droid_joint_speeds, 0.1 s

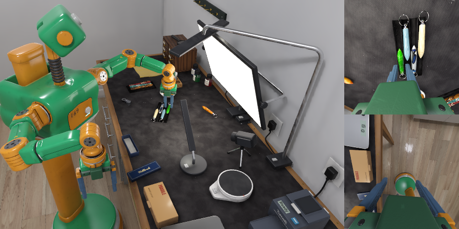R joints 109 48 -90 85 -79 106 -97, 391 -229 175, 0 -1 -100, -71 -71 1, 80. L joints 18 91 -29 83 85 -80 -79, 278 481 30, -3 14 -99, -96 -28 -1, 21. Torso joints 696. Camera 818 -643 902, -33 73 -60, 90 44 4

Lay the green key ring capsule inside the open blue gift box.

[0.00, 0.00, 0.00, 0.00, 0.00, 0.00, 0.00, 0.00, -0.05, 0.00, -0.05, 0.04, 0.00, 0.09, 0.05, 0.74, 0.000]
